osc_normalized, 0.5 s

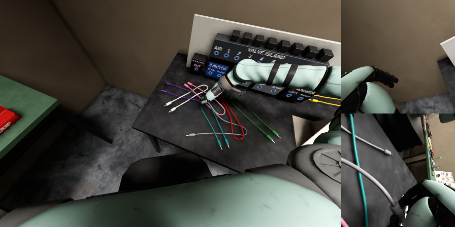R 416 -226 67, 35 20 -92, -51 86 -1, 3, tips 14 27 90, 15 48 91, 5 38 53. L 467 27 567, 0 0 -100, -100 0 0, 81, tips 13 10 103, 18 -89 104, 3 -90 105. Base. Head -8 56. Camera 109 -11 535, 47 -8 -88, -14 -99 1

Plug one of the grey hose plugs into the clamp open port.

[0.059, -0.362, 0.004, 0.009, -0.026, -0.489, 1.00, 0.000, -0.006, 0.006, 0.000, 0.000, 0.006, 0.000, 0.000, 0.000, 0.000, 0.000, 0.000, 0.000, 0.000, 0.000, -1.00, 0.000, 0.000, 0.000, 0.000, 0.000, 0.000, 0.000, 0.000, 0.000, 0.000, 0.000, 0.000, 0.000, 0.000]
